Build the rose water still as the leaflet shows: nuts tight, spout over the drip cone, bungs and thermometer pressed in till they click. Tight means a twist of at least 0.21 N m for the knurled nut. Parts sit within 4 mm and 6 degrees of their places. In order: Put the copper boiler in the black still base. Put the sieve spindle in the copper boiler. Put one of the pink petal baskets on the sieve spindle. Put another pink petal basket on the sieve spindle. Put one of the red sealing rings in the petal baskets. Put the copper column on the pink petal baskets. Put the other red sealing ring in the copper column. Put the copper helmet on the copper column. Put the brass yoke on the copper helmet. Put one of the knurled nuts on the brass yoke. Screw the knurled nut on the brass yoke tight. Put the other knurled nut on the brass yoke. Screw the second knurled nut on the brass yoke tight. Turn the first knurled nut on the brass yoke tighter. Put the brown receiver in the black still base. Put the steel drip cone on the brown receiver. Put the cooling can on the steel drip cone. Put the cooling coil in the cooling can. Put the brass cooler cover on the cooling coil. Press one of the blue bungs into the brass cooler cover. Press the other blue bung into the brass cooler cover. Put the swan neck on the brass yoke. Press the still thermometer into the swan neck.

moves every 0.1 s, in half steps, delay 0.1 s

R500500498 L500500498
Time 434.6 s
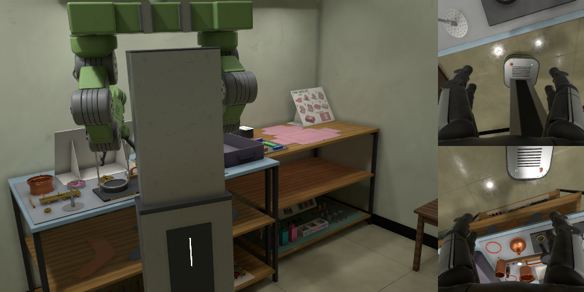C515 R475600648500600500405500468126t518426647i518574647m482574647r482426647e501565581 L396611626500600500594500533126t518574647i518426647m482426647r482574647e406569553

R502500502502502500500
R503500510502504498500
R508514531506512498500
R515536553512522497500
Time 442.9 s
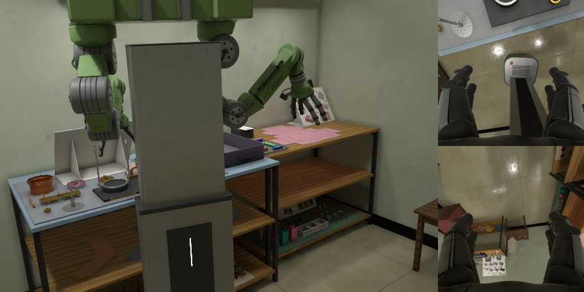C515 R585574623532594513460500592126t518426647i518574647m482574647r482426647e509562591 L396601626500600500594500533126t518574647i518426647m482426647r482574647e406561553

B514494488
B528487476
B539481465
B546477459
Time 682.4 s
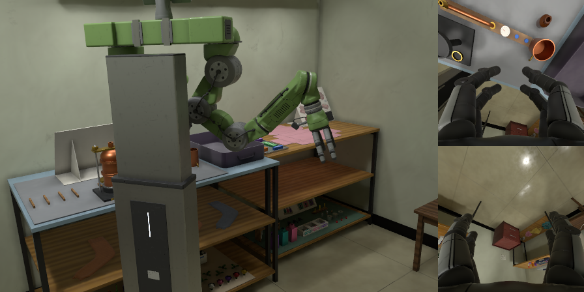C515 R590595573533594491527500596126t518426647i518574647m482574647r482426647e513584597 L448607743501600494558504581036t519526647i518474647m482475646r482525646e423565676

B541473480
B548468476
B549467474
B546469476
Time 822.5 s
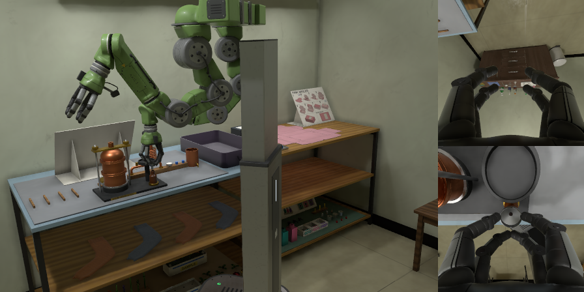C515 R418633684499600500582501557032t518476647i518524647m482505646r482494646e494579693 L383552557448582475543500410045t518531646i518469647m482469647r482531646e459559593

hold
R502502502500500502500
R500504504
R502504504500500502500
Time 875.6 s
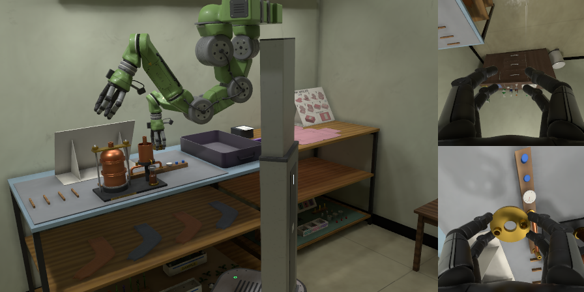C515 R413633757500600500539500408056t519463646i518535646m482534646r482463647e485571727 L402552571448582476542500409045t518531646i518469647m482469647r482531646e479560607

hold
hold
hold
hold
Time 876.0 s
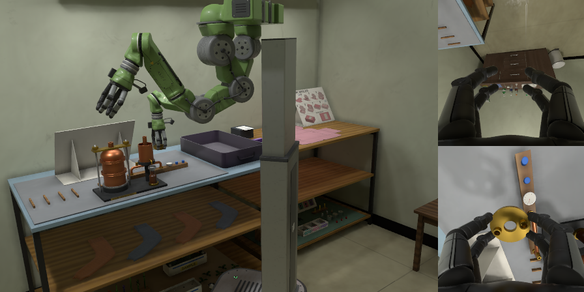C515 R414633757500600500539500408056t519463646i518535646m482534646r482463647e485571727 L403551571448582476542500409045t518531646i518469647m482469647r482531646e480560607

R500476498
R500450496
R497426486
R494416466
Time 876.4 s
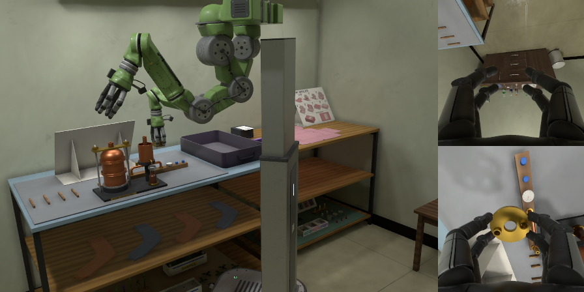C515 R413627757500600500539500408056t519463646i518535646m482534646r482463647e485570727 L402552571448582476542500409045t518531646i518469647m482469647r482531646e480560607

R488408433500502500500
R486410403500504500500
R485416387500506500500
R487424383498506498500
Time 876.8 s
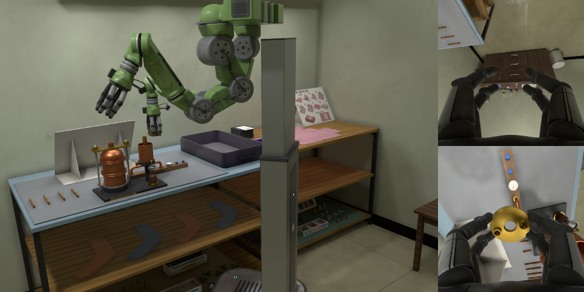C515 R411609742499600501537501407056t519463646i518535646m482534646r482463647e484567722 L403552571448582476542500409045t518531646i518469647m482469647r482531646e480560607

R487432377498506498500i501481496m501483497r501520496
R487440375i501481496m501483497r501520496
R487456377498504498500i501481496m501483497r501520496
R489470387498504498500t499512498i501481496m501483496r501520496
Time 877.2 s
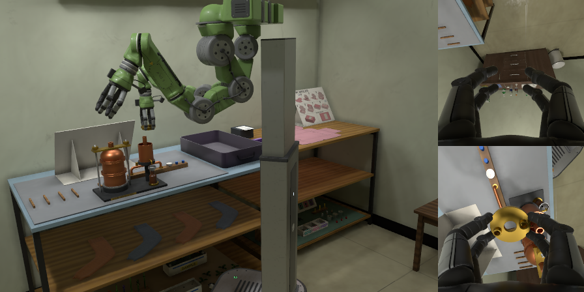C515 R408596717499600501534501406056t519463646i518535646m482534646r482464647e481561712 L402552571448582476542500409045t518531646i518469647m482469647r482531646e479560607

R495492414498504500500i501481496m501483496r501520496
R499510444i501481496m501483496r501519496
R502530474i501481496m501483496r501519496
R500536494i501481496m501483496r501519496
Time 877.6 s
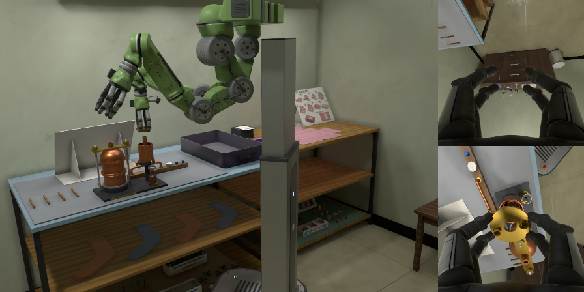C515 R406596701500600501531501405056t519463646i518535646m482534646r482464647e479559705 L402552571448582476542500409045t518531646i518469647m482469647r482531646e479560607

R502526502i501481496m501483496r501519496
Ri501481496m501483496r501519496
R504500500i501481496m501483496r501520496
R504498500i501481496m501483496r501520496
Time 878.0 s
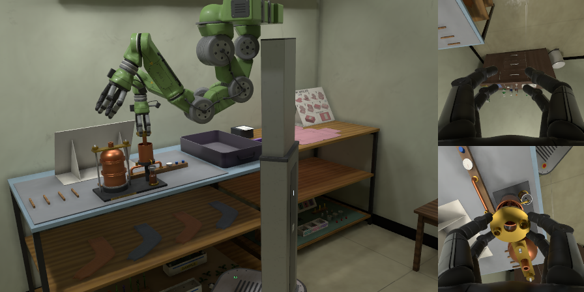C515 R406600701500600500531500405056t519463646i518535646m482534646r482464647e479563705 L402552571448582476542500409045t518531646i518469647m482469647r482531646e480560607

Ri501481496m501483496r501519496
Ri501481496m501483496r501519496
Ri501481496m501483496r501519496
Ri501481496m501483496r501519496
Ri501481496m501483496r501519496
Ri501481496m501483496r501519496
Ri501481496m501483496r501519496
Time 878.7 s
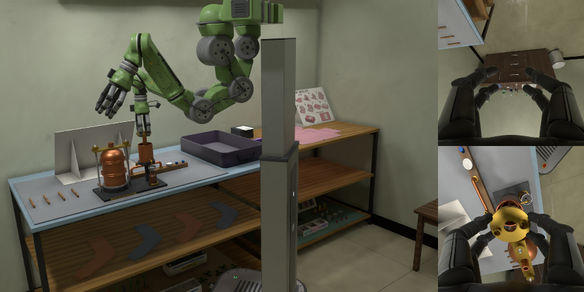C515 R406600700500600500531500405056t519463646i518535646m482534646r482464647e479563705 L402552571448582476542500409045t518531646i518469647m482469647r482531646e479560607

Ri501481496m501483496r501519496
R504498502i501481496m501483496r501519496
R506498502i501481496m501483496r501519496
Ri501481496m501483496r501519496e510458501
Ri501481496m501483496r501519496
Ri501481496m501483496r501519496
Ri501481496m501483496r501519496
R502498502500500498500i501481496m501483496r501519496
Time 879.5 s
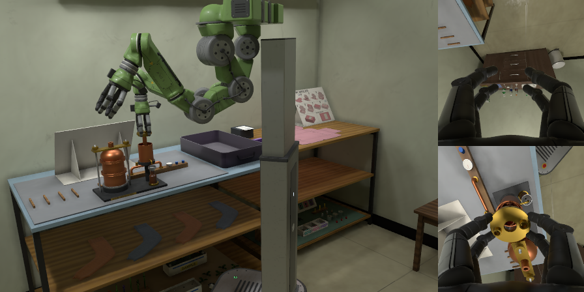C515 R407600701500600500531500405056t519463646i518535646m482534646r482464647e480563705 L402552571448582476542500409045t518531646i518469647m482469647r482531646e479560607

R502498504i501481496m501483496r501519496
R502500506500500498500i501481496m501483496r501519496
R502504504500500498500i501481496m501483496r501519496
R502506502i501481496m501483496r501519496e500492500 Le498502500
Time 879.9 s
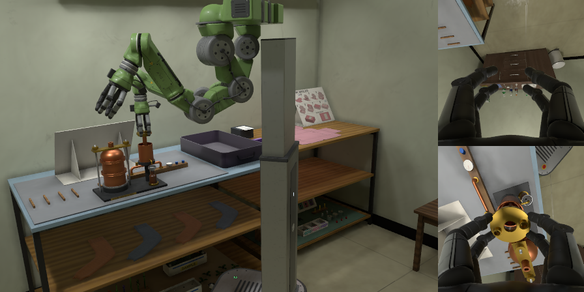C515 R406600701501600500531500405056t519463646i518535646m482534646r482464647e479563705 L402552571448582476542500409045t518531646i518469647m482469647r482531646e479560607

R502506500i501481496m501483496r501519496e500496500
R504506500i501481496m501483496r501519496
R504508500i501481496m501483496r501519496
Ri501481496m501483496r501519496
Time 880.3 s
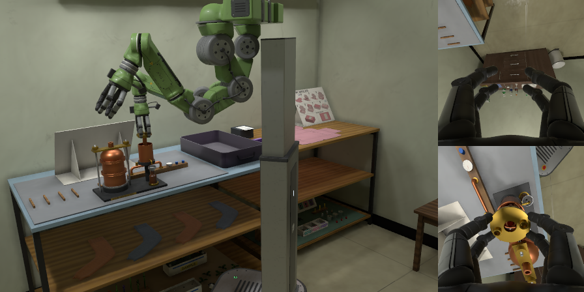C515 R406602701502600500531500405056t519463646i518535646m482534646r482464647e479562705 L402552571448582476542500409045t518531646i518469647m482469647r482531646e479560607

R502500502i501481496m501483496r501519496
Ri501481496m501483497r501519496
Ri501481496m501483497r502519496
Ri501481496m502483496r502519496
R504504500i502481496m502482496r502519496
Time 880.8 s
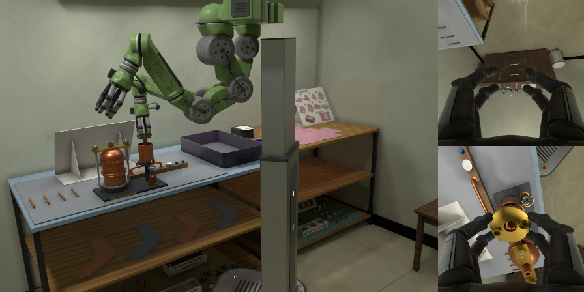C515 R406603701501600500531500405056t519463646i518535646m482534647r482464647e479563705 L402552571448582476542500409045t518531646i518469647m482469647r482531646e479560606

R506514500502502502500i502481496m502482496r502519496
R506526500i502481496m502483496r502519496e512510499 Le498502500
R504534500500502502500i502481496m502483496r502519496
R502528500i502481496m502483496r502519496
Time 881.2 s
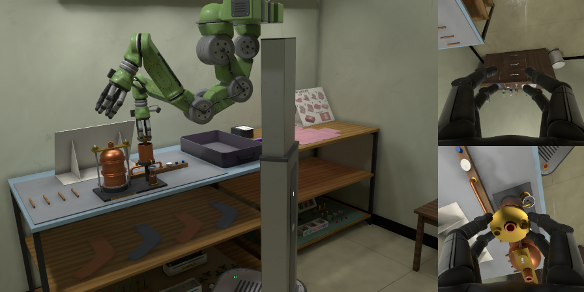C515 R407607701501600501530501405056t519463646i518535646m482534646r482464647e480564705 L402552571448582476542500409045t518531646i518469647m482469647r482531646e479560606

R502514502i502481496m502483496r502519496
Ri502481496m502483496r502519496
Ri502481496m502483496r502519496
Ri502481496m502483496r502519496
Ri502481496m502483496r502519496
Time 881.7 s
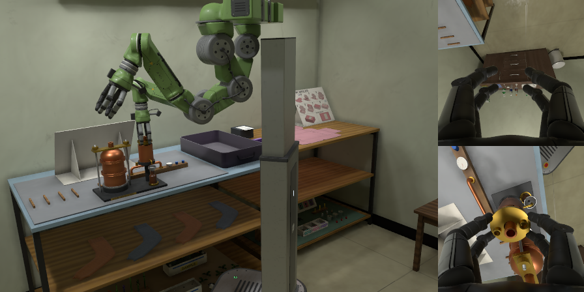C515 R406610701500600501530501405056t519463646i518535646m482534646r482464647e481566705 L402552571448582476542500409045t518531646i518469647m482469647r482531646e479560606

Ri502481496m502483496r502519496
R502498500i502481496m502483496r502519496
Ri502481496m502483496r502519496
Ri502481496m502483496r502519496
R504498500502498500500i502481496m502483496r502519496
R504500500i502481496m502483496r502519496
R506504500i502481496m502483496r502519496
R504508500i502481496m502483496r502519496
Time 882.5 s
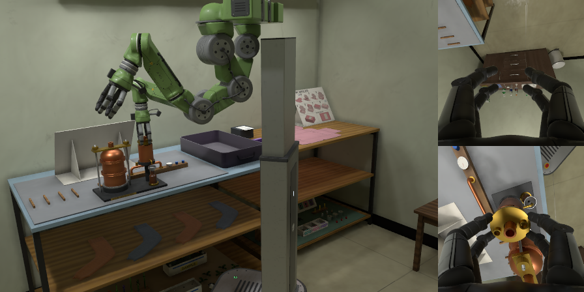C515 R406610701500600502531501405056t519463646i518535646m482534646r482464647e481566704 L402552571448582476542500409045t518531646i518469647m482469647r482531646e479560606

R504510502i502481496m502483496r502519496
R502506502i502481496m502483496r502519496
Ri502481496m502483496r502519496
Ri502481496m502483496r502519496
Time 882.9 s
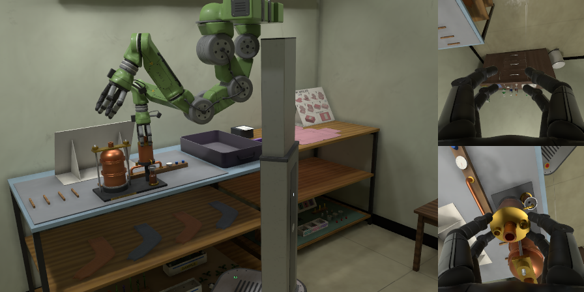C515 R407613701500600502531501405056t519463646i518535646m482534646r482464647e482567705 L402552571448582476542500409045t518531646i518469647m482469647r482531646e479560606

Ri502481496m502483496r502519496
Ri502481496m502483496r502519496
Rt500506499i501490498m501491498r501510498
Rt500499500i500499500m500499500r500501500
Ri500501500m500501500r500499500
Rt500499500i500502500m500502500r500499500
Rt500498500i500502500m500502500r500498500
Rt500497500i500502500m500502500r500498500
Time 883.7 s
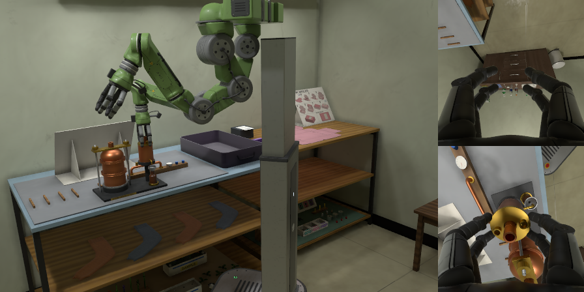C515 R407613701500600502531501405060t519461647i518537647m482536647r482461647e482567705 L402552571448582476542500409045t518531646i518469647m482469647r482531646e479560606

R504490500t500491500i500510500m500510500r500491500
R504472500t500494500i500508500r500493500
R502458500
R502454500m500503500
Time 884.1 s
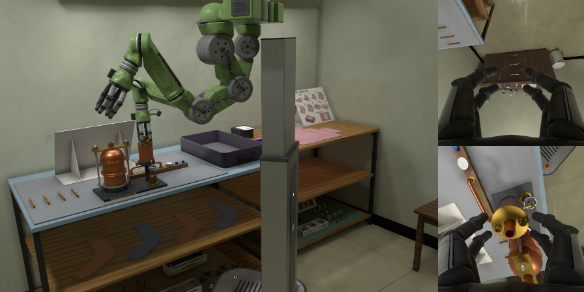C515 R407609701500600502531501405075t519454647i518545647m482544647r482455647e482566704 L402552571448582476542500409045t518531646i518469647m482469647r482531646e479560606

R502464500
R504480502
hold
hold
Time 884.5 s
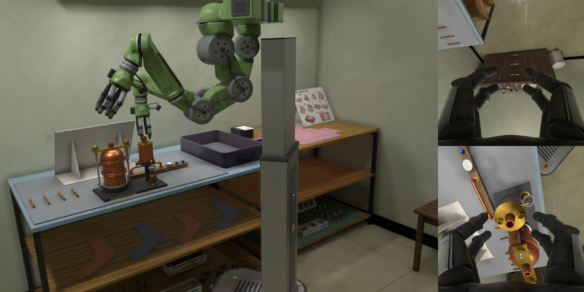C515 R407603701500600502531501405076t519454647i518546647m482546647r482454647e480563704 L402552571448582476542500409045t518531646i518469647m482469647r482531646e479560606

R502500500
R502492500t499506500i500494500m500494500r500505500
R502476500t499512500i500489500m500489500r500511500
R507468510498502498500t500512500i500488500m500488500r500512500
R518472527t500512500i500488500m500488500r500512500
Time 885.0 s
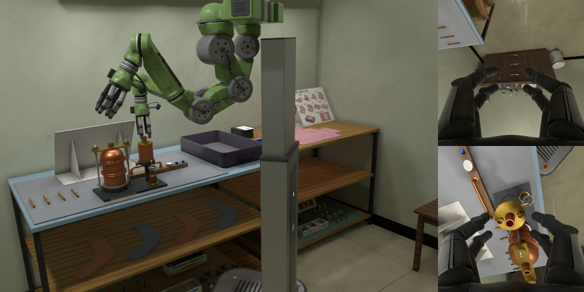C515 R407601701500600502531501405066t518459647i518541647m482542647r482458647e480562704 L402552571448582476542500409045t518531646i518469647m482469647r482531646e479560606

R535486552500504496500t500512500i500488500m500488500r500512500
R551500577500506494500t500512500i500488500m500488500r500512500
R564512596500510492500t500503499i500496499m500496499r500505499
R568522604501512490500t500507498i500489497m500489497r500511497
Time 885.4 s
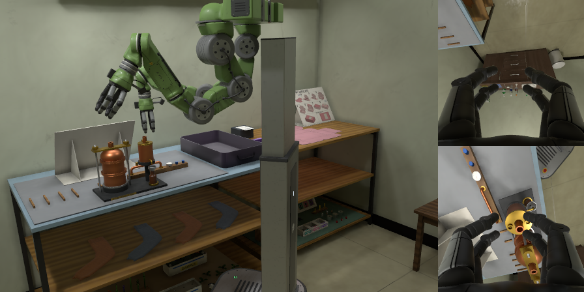C515 R412598710503600501528500404037t518474647i518527647m482527647r482472647e484560708 L402552571448582476542500409045t518531646i518469647m482469647r482531646e479560606

R566534606503512488500t500502500i500497500m500497500r500503500
R562548606503512488500t500505499i500494499m500494499r500506499
R562556602503512488500t500499501i500502501m500501501r500499501
R564560596503512488500m500501501
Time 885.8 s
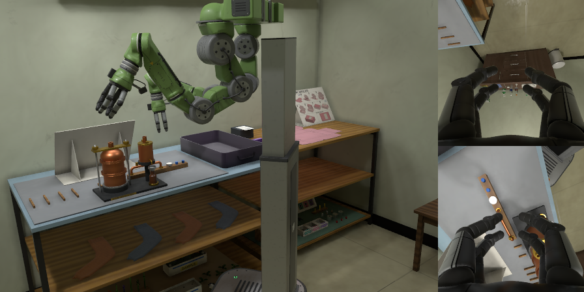C515 R426605732510600501520499402025t518479646i518521646m482521646r482479646e492562716 L403552571448582476542500409045t518531646i518469647m482469647r482531646e479560606

R567562588503512490500i500502501
R569564582503510490500
R568568574502508492500
R562576564504506494500
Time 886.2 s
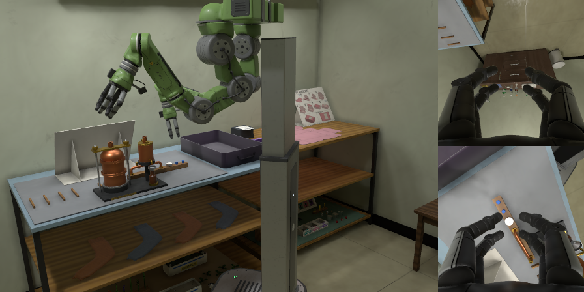C515 R439618751517599501512499401028t518478646i518522646m482522647r482478646e498568721 L402552571448582476542500409045t518531646i518469647m482469647r482531646e479560606

R547584547504504496500
R529590526502502496500
R511582511
R504566502
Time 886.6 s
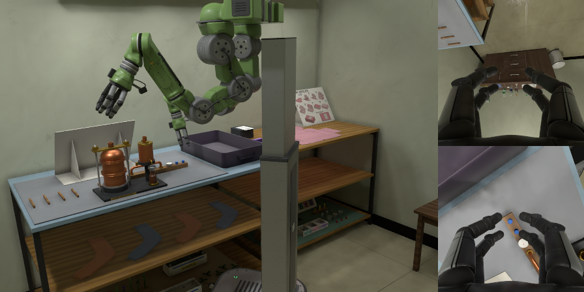C515 R449635761521598501508499400028t518478646i518522646m482522647r482478646e503576723 L403552571448582476542500409045t518531646i518469647m482469647r482531646e479560606

R500542500
hold
hold
hold
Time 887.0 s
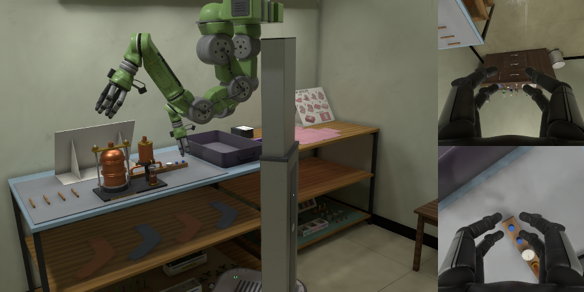C515 R449645761522598501508499400028t518478646i518522646m482522647r482478646e503578723 L402552571448582476542500409045t518531646i518469647m482469647r482531646e479560606

R502500500
hold
hold
hold
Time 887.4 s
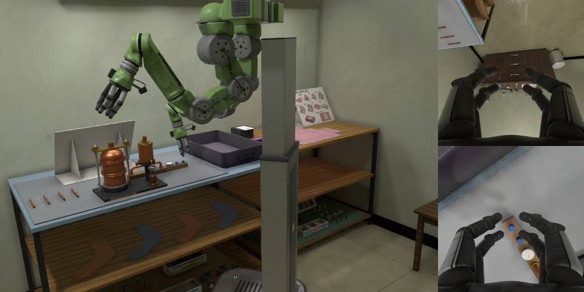C515 R449645761521598502508500400028t518478646i518522646m482522647r482478646e503579723 L403552571448582476542500409045t518531646i518469647m482469647r482531646e479560606

hold
hold
hold
R500498498
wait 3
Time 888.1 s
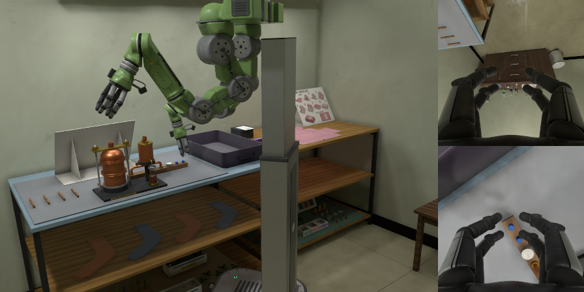C515 R449645761521598502508500400028t518478646i518522646m482522647r482478646e503578723 L403552571448582476542500409045t518531646i518469647m482469647r482531646e479560606

R500518500500502502500
R498538498
R500548498
R502544498
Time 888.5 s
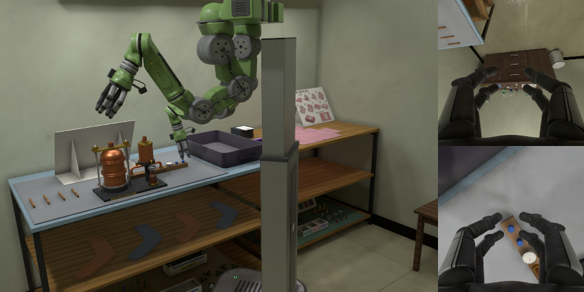C515 R448650761521598501507500400028t518478646i518522646m482522647r482478646e502579723 L403552571448582476542500409045t518531646i518469647m482469647r482531646e479560606

R504528498
hold
hold
R504500500t500502500i500498500m500497500r500502500
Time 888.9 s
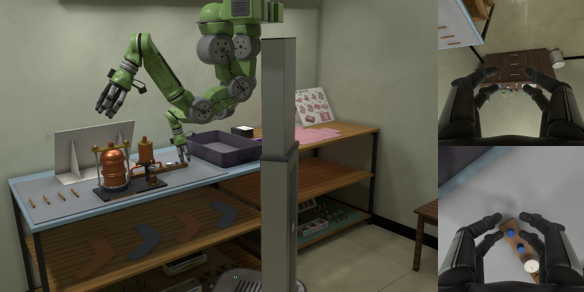C515 R448655761521598501507500400028t518478646i518522646m482522646r482478646e502580723 L402552571448582476542500409045t518531646i518469647m482469647r482531646e479560606

R504500502502498500500t500504500i500495500m500495500r500504500
R504500502502500500500t500505500
R502502502t500504500i500495500m500495500r500504500
Rt500504500i500495500m500495500r500504500
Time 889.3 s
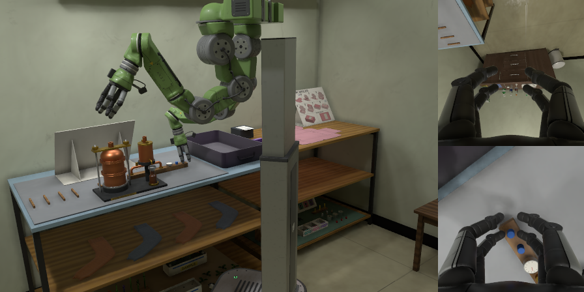C515 R448655761520598502508500400020t518482646i518518646m482518646r482482646e502580723 L403552571448582476542500409045t518531646i518469647m482469647r482531646e479560606

R500500500t500504500i500495500r500504500
Rt500504500i500495500m500495500r500504500
Rt500504500i500495500m500495500r500504500
Rt500504500i500495500m500495500r500504500
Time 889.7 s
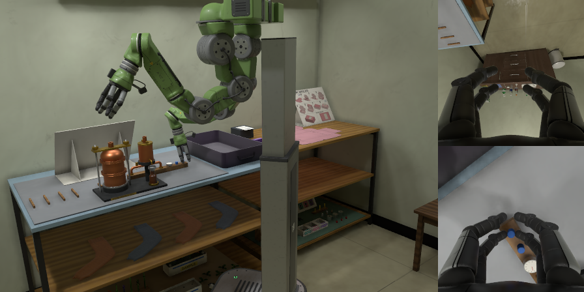C515 R448654761520598502507500400010t518487646i518512646m482514647r482485646e502580723 L403552571448582476542500409045t518531646i518469647m482469647r482531646e479560606

Rt500504500i500495500m500501500r500499500
Rt500504500i500495500m500501500r500499500
Rt500504500i500495500
R502502500500498500500t500504500
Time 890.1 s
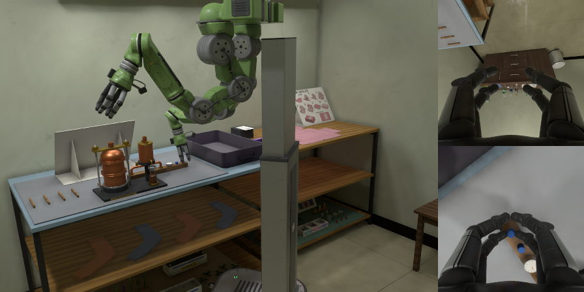C515 R448654761520598502507501400000t518492646i518507647m482514647r482485647e502580723 L403552571448582476542500409045t518531646i518469647m482469647r482531646e479560606

Rt500501499i500497498m500497499r500503499
R502502500500500500500t500504497i500492496m500491497r500508497
Rt500507496i500488494m500487495r500513495
Rt500508496i500488494m500486495r500513495
Rm500487495
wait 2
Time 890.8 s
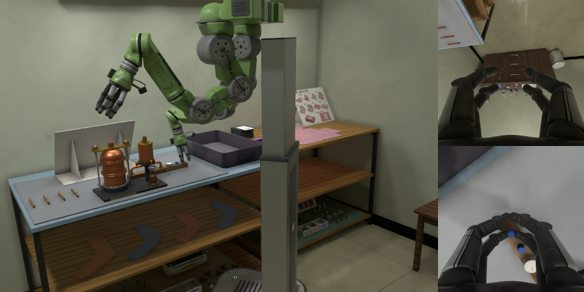C515 R448655761520598502508500400000t518493646i518504646m482512646r482487646e502580723 L403552571448582476542500409045t518531646i518469647m482469647r482531646e479560606

R502482500
R504460500
R506424500
R508398496500502500500
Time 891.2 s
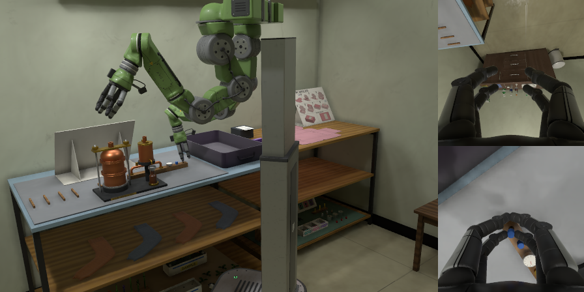C515 R448649761520598502508501400000t518493646i518504646m482512646r482487646e503580723 L402552571448582476542500409045t518531646i518469647m482469647r482531646e479560606

R499386486500508500500
R486392469498516500500
R467404442498526500500
R455416419500536500500
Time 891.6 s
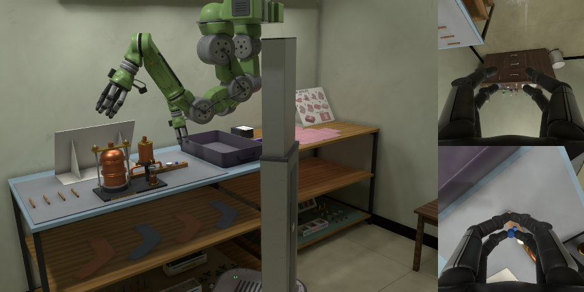C515 R447627757519598501500501400000t518493646i518504646m482512646r482487646e504575722 L403552571448582476542500409045t518531646i518469647m482469647r482531646e479560606

R450426405500544500500
R446430399498548502500
R444436398498548502500
R444438400498548500500
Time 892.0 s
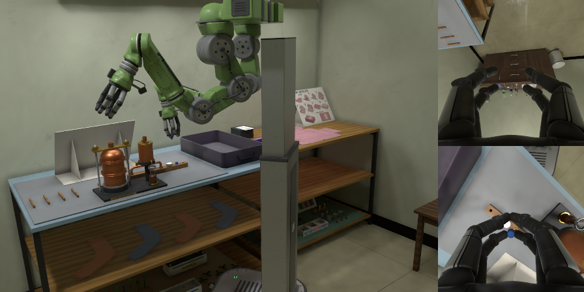C515 R436612737517598496470501405000t518493646i518504646m482512646r482487646e499567718 L402552571448582476542500409045t518531646i518469647m482469647r482531646e479560606

R444444400496548500500
R444448396496548500500
R442456394496548500500
R442460392498546500500
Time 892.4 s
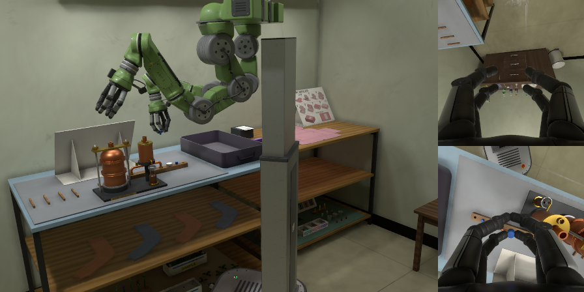C515 R424601716515598490440501420000t518493646i518504646m482512646r482487646e491557714 L403552571448582476542500409045t518531646i518469647m482469647r482531646e479560606

R448468399496544500500
R457474407496540500500
R470492434496528500500
R482512461498518500500
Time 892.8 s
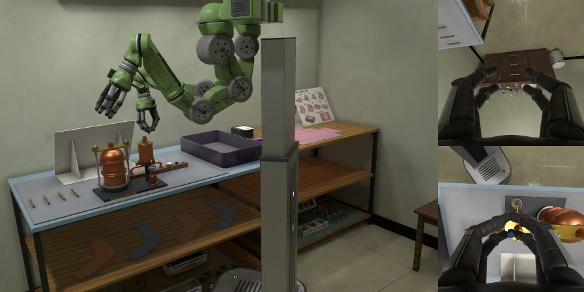C515 R414596696512598485419501441000t518493646i518504646m482512646r482487646e482554708 L402552571448582476542500409045t518531646i518469647m482469647r482531646e479560606

R495532484
R502536498
R504524502
hold
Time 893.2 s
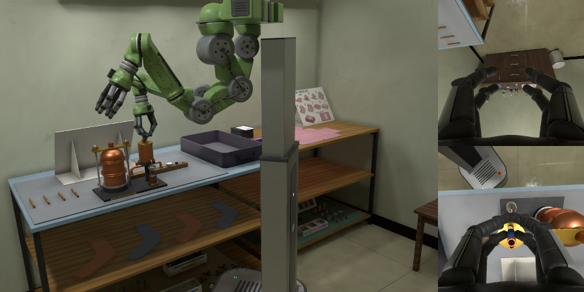C515 R412602693512598483416501445000t518493646i518504646m482512646r482487646e480559706 L402552571448582476542500409045t518531646i518469647m482469647r482531646e479560606

hold
hold
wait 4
R504500502
hold
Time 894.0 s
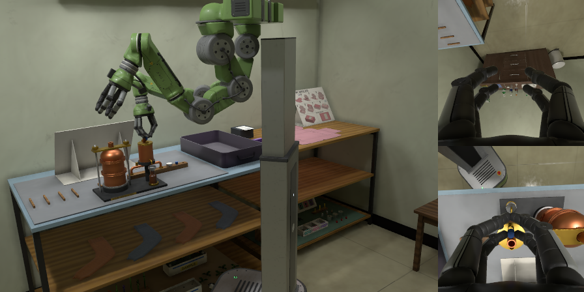C515 R412602693512598483416501445000t518493646i518504646m482512646r482487646e480560706 L402552571448582476542500409045t518531646i518469647m482469647r482531646e479560606

R504498504
hold
hold
hold
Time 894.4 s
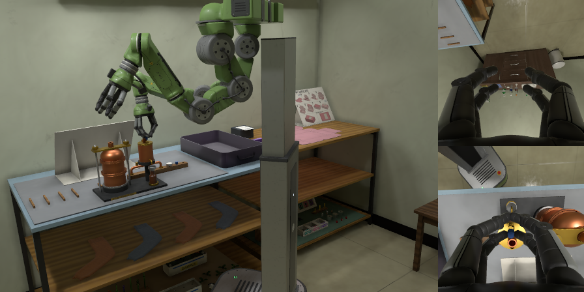C515 R412602693512598483416501445000t518493646i518504646m482512646r482487646e480560706 L402552571448582476542500409045t518531646i518469647m482469647r482531646e479560606

R502504500496500498500
R500508502494500494500
hold
hold
hold
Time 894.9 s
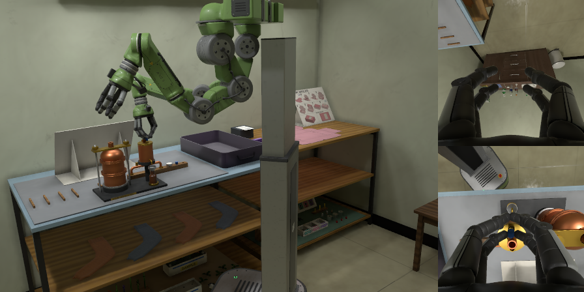C515 R412604693515597481416502445000t518493646i518504646m482512646r482487646e478560707 L402552571448582476542500409045t518531646i518469647m482469647r482531646e479560606

hold
hold
R504500500
hold
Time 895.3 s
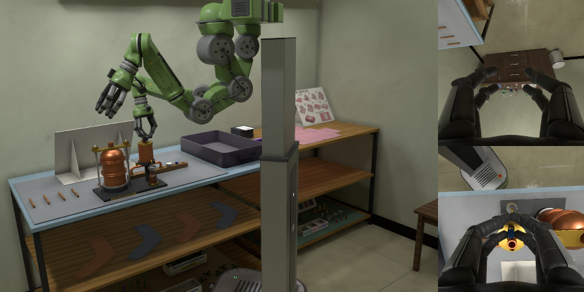C515 R412604693515597481416502445000t518493646i518504646m482512646r482487646e478560707 L403552571448582476542500409045t518531646i518469647m482469647r482531646e479560606

R504504502e502492500 Le498502500
R502506502
R502506500
R502506502
